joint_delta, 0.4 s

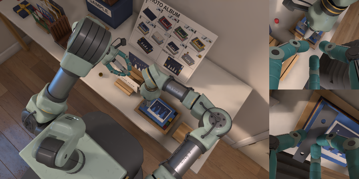R joints 96 11 -97 103 -117 101 -31, 432 16 871, 0 -2 -100, 2 -100 2, 13, tips 0 -22 146, 8 8 143, -8 8 143. L joints 146 -16 143 127 44 104 140, 408 140 1035, 17 -73 -67, -38 -67 63, 19, tips 0 18 147, 15 -9 147, -15 -9 147. Torso joints 278. Base. Camera 84 -161 1802, 33 26 -91, 65 -76 2

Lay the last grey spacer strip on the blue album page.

R477534519540476462535487t500511496i497495497m504493496 L500500500500500500500501t500500500i500500500m500500500 B500500500
